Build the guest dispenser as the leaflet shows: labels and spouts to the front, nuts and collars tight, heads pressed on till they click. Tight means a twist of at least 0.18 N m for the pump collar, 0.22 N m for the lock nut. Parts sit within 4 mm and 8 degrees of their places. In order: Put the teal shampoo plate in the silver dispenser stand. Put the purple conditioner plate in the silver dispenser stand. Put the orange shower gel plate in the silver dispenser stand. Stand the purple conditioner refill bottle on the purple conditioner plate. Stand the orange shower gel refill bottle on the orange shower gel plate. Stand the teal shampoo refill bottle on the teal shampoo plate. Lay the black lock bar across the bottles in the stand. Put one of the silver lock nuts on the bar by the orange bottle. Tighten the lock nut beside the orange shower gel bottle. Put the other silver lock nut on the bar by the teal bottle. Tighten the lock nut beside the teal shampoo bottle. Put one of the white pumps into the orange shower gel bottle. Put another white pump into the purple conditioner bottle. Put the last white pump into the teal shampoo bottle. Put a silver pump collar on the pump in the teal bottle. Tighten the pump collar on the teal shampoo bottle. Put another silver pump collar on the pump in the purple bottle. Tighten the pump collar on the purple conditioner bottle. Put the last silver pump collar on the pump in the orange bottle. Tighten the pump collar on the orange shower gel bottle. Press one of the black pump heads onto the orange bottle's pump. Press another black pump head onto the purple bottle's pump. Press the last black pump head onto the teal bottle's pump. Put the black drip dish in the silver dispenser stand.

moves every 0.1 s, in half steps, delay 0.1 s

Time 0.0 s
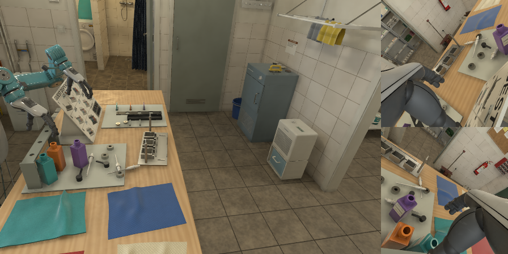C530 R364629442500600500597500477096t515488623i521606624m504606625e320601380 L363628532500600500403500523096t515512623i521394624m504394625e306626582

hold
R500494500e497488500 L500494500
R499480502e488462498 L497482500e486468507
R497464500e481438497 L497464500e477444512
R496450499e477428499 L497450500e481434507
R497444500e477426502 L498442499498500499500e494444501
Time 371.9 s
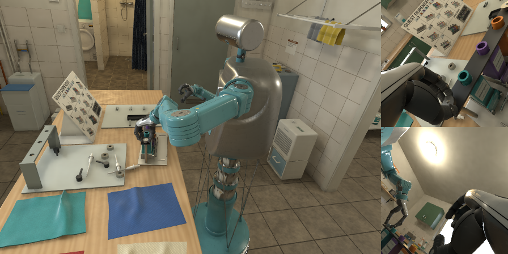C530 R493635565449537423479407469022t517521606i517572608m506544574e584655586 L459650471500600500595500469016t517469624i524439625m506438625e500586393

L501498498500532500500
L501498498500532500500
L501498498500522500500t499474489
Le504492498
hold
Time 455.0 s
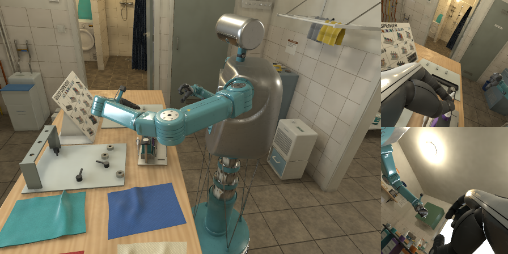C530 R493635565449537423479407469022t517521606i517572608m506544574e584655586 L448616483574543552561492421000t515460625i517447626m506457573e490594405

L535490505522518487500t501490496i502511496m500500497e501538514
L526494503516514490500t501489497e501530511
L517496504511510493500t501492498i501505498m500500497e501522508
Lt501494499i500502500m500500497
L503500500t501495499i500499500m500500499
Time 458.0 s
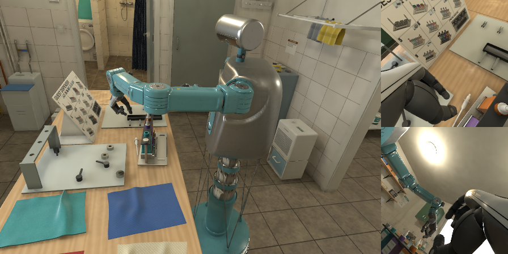C530 R493635565449537423479407469022t517521606i517572608m506544574e584655586 L432635504550584521586454478007t515470624i515437625m507457574e476581433

L501544533467484509500t500502500i500498500
L503546534467484509500
L503550537467484509500t500501500i500498500
L502554535467484509500t500501500
L503552531472486508500
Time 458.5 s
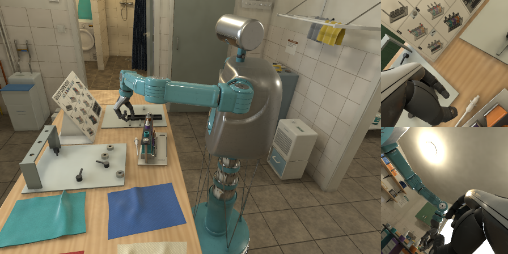C530 R493635565449537423479407469022t517521606i517573608m506544574e584655586 L432648512542591502591458506011t515472624i516435625m507457574e474582453

L505548525479490506500
L506548518487494503500
L509552511e508540525
L513554506499500502500e506546505
L516556503e505546497
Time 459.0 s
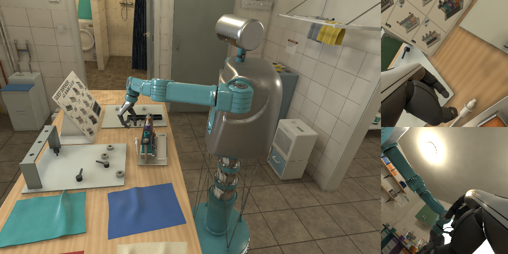C530 R493635565449537423479407469022t517521606i517572608m506544574e584655586 L433661518539591490591463520012t515472624i515434625m507457574e477590469

L514550502e505540497
L510538501e505532497
L506524499
hold
hold
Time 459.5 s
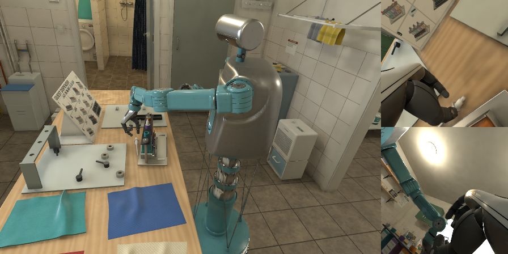C530 R493635565449537423479407469022t517521606i517572608m506544574e584655586 L436672518539592489591464520012t515472624i515434625m507457574e479599469

hold
L502506501
L504514501i499501500
L506522499e504522498
L506522499t501499500e505526497
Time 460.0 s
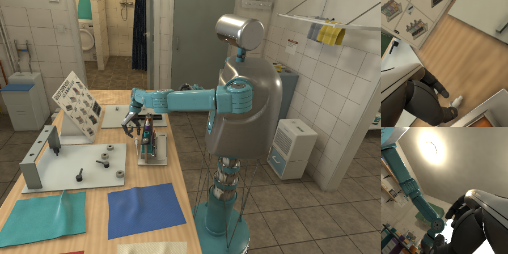C530 R493635565449537423479407469022t517521606i517572608m506544574e584655586 L437675518538592489591464520011t515472624i515434625m507457574e479600469

L506520499
L504516498502500501500
L503512500
L503508500
L502506501
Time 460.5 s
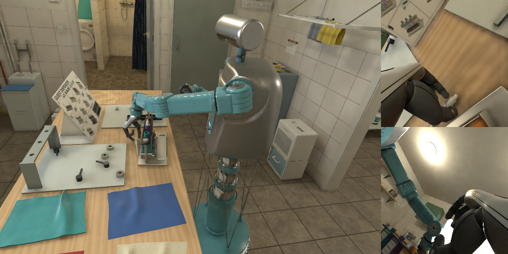C530 R493635565449537423479407469022t517521606i517572608m506544574e584655586 L438679518538592490591464519010t516471624i515435625m507457574e480604468

L501508498
hold
hold
hold
Le504508501
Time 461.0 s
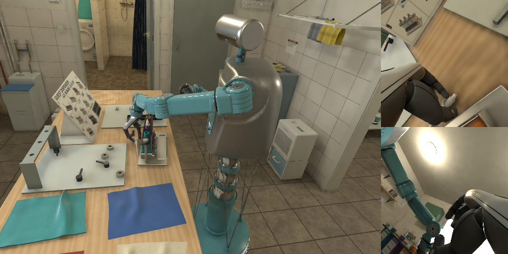C530 R493635565449537423479407469022t517521606i517572608m506544574e584655586 L438680518538592490591464519010t516471624i515435625m507457574e480605468

L499498502
hold
L499500502
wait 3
Lt500495500i501505500
hold
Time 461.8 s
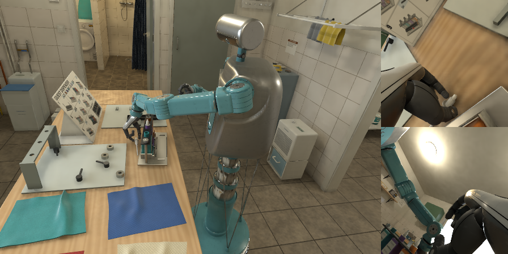C530 R493635565449537423479407469022t517521606i517572608m506544574e584655586 L438680518538592490591464519010t516471624i515435625m507457574e481606468

Li501505500
Lt499496500i500505500
Lt499496500i500505500
Lt499496500i500505500
Lt500498499i500503499
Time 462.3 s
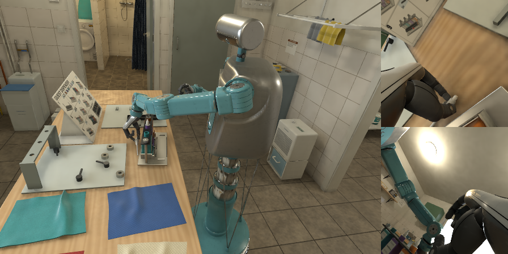C530 R493635565449537423479407469022t517521606i517572608m506544574e584655586 L438680518538592490591464519001t515465625i516441626m507457574e481606468

Lt501495498i501505498m500500498
Lm500500497
Lt501493498i501506498
Lm500500497
Lm500500497
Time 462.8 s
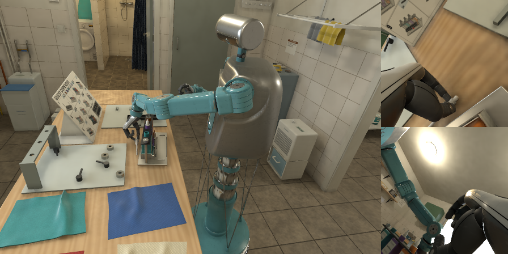C530 R493635565449537423479407469022t517521606i517572608m506544574e584655586 L438680518538592490591464519000t515464624i516443625m507457571e481606468

Lm500500497
hold
L500496500m500500497
L498490499
L497486500
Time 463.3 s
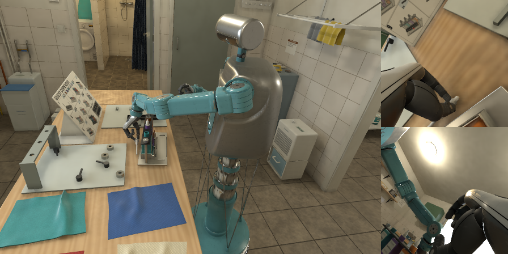C530 R493635565449537423479407469022t517521606i517572608m506544574e584655586 L438680518538592490591464519000t515462624i516446625m507456567e480606468

L497486500
L499488502
L499490502t500500501i500500501m500500508
hold
L500498500t499499501i500501501
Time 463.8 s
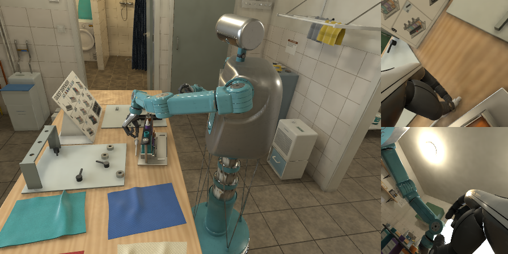C530 R493635565449537423479407469022t517521606i517572608m506544574e584655586 L437676518538592490591464519000t516460624i517447625m507457570e480604468

Lt499497500i500503500
Lt500499500i500502500
Lt501495498i501505498m500500499
Lt501497499i501503499
Lt500503500i499496500
Lt500510500i499489500m500500501
Lt500512500i499487500
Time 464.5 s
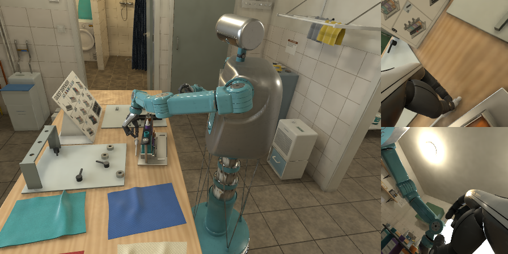C530 R493635565449537423479407469022t517521606i517572608m506544574e584655586 L437676518538592490591464519000t515460624i517447625m507456573e480604468

Li499490500
hold
hold
hold
L500502500
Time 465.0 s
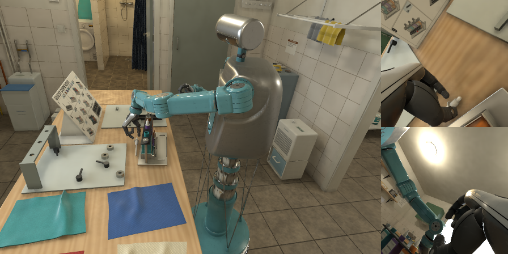C530 R493635565449537423479407469022t517521606i517572608m506544574e584655586 L437676518538592490591464519011t515472624i515435625m507456574e480604468

L500506500500504500500
L501512498499508502500
L503516497499510502500
L504516498500508500500
L503512500500506500500
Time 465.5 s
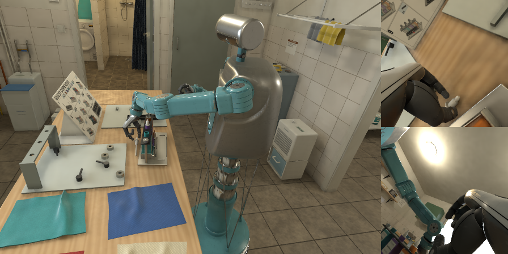C530 R493635565449537423479407469022t517521606i517572608m506544574e584655586 L437679518537592488592465515011t515472624i515435625m507456574e480605467

L500508500
L500508500
L500508500
hold
hold
Lt500498500i500501500
